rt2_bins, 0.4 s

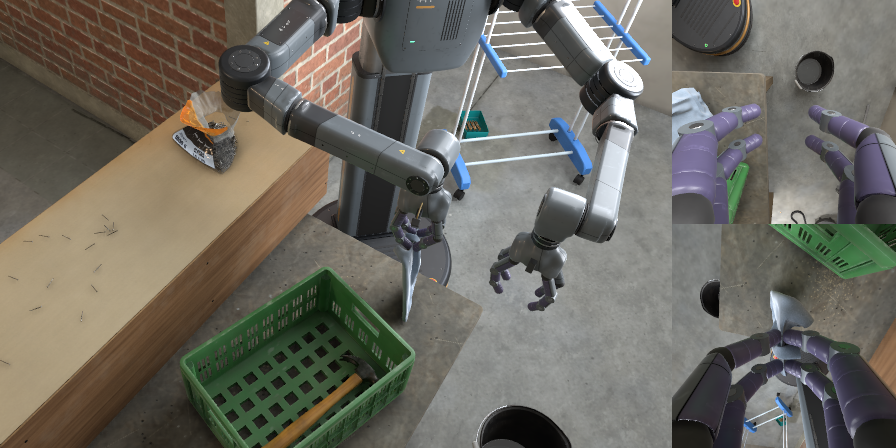R 550 -141 228, 0 -1 -100, -51 -86 1, 0, tips 22 -11 175, 22 8 174, -22 9 174, -22 -10 174. L 713 63 200, 0 0 -100, 70 71 0, 59, tips 22 40 176, 22 -39 176, -22 -39 176, -22 39 176. Camera 1405 -593 1354, -62 19 -76, 22 97 7

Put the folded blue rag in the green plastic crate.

0 130 115 194 129 128 175 255 128 128 128 128 128 128 128 128 128 128 128 128 128 128 128 128 128 128 154 128 128 128 128 128 128 128 128 128 128 128 128
